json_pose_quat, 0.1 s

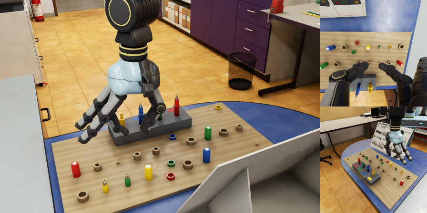R 631 -137 155, 4 5 -100, 65 75 6, 27, tips 0 -26 175, 30 122 159, 0 24 178, -30 122 159. Camera 254 378 566, 44 -75 -49, -87 -49 -3
{"arm": {"position": [0.631, -0.137, 0.155], "rotation": [0.012, 0.350, 0.936, 0.029], "gripper": 0.027, "thumb": [0.000, -0.026, 0.175], "index": [0.030, 0.122, 0.159], "middle": [0.000, 0.024, 0.178], "ring": [-0.030, 0.122, 0.159]}}

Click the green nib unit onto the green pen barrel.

{"arm": {"position": [0.630, -0.107, 0.154], "rotation": [0.009, 0.268, 0.963, 0.032], "thumb": [0.000, -0.027, 0.175], "index": [0.030, 0.125, 0.157], "ring": [-0.030, 0.125, 0.156]}}
